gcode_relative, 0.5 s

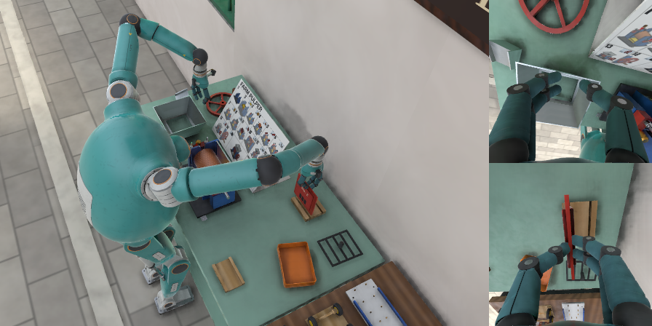R 576 -294 171, 0 0 -100, 100 -1 0, 0, tips 0 -8 144, 12 8 146, -12 8 145. L 404 342 169, 0 0 -100, 19 -98 0, 26, tips 0 22 145, 12 -21 146, -12 -22 147. Base. Camera -180 -1081 1581, 32 55 -77, 89 -46 4

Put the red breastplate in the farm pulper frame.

T1 G91 G1 X-42.2 Y35.9 Z99.5 A3.5 B-0.9 C0.3 S0.0
T2 G91 G1 X0.0 Y0.0 Z0.0 A0.0 B0.0 C0.0 S26.9
